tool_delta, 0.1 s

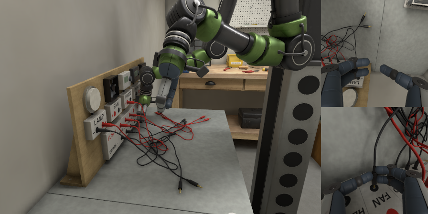R -103 416 967, -16 86 -48, -3 -49 -87, 4, tips 0 -11 128, 12 10 129, -12 10 130. L -1 177 494, -22 97 4, -18 0 -98, 20, tips 0 19 129, 12 -18 130, -12 -18 130. Base. Camera 1252, -1 33 95, 100 2 0

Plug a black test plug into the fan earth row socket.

R495500500499497500496t500515490i500488493m500486492 L500500500t500500500i500499500m500499500
